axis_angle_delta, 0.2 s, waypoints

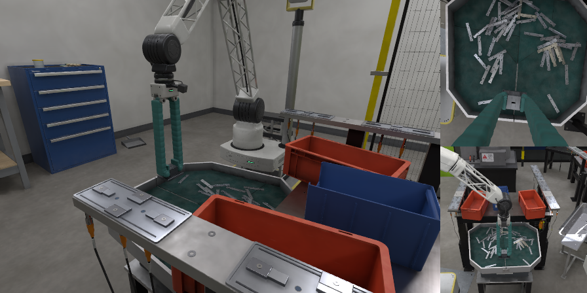R 749 71 105, 0 0 -100, 100 0 0, 38. Camera 1304 721 510, -75 -56 -36, -61 80 1

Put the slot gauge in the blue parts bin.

position: 0.0 -0.1 2.8; rotation: -0.50 0.87 0.01 0.1; gripper: 2.6
